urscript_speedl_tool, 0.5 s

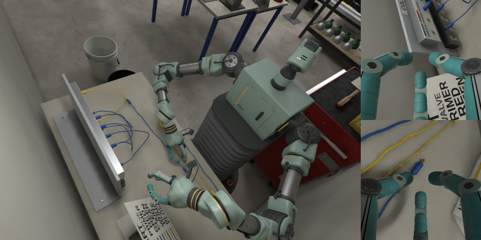R 203 959 399, 47 63 -62, -50 -39 -77, 26, tips 0 -21 147, 18 10 147, -18 10 147. L 53 687 202, -71 55 44, 70 47 54, 26, tips 0 21 146, 19 -10 146, -18 -11 147. Base. Camera 1018, 17 83 54, 98 -20 0

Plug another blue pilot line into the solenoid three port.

speedl(in_tool([-0.013, -0.003, 0.095, 0.03, 0.02, -0.03]), a=5) # right
rq_move(209) # right
set_thumb([0.000, 0.000, 0.000]) # right
set_index([0.000, 0.000, 0.000]) # right
set_middle([0.000, 0.000, 0.000]) # right
speedl(in_tool([-0.001, 0.000, -0.001, 0.00, 0.00, 0.00]), a=5) # left
rq_move(206) # left
set_thumb([0.000, 0.000, 0.000]) # left
set_index([0.000, 0.000, 0.000]) # left
set_middle([0.000, 0.000, 0.000]) # left
set_base([0.000, 0.000, 0.000])
